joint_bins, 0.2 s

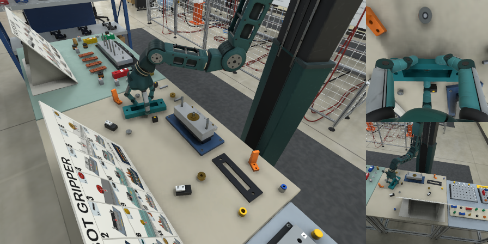R joints 1 6 96 -10 -63 -165, 480 -26 23, -1 0 -100, -97 25 1, 57, tips 0 -30 149, 25 15 149, -44 26 152. Torso joints 737. Base. Camera 431 659 551, -13 -72 -68, -99 14 4

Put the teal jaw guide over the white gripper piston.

128 129 138 129 117 126 72 128 128 128 127 127 128 128 128 128 128 128 128 128
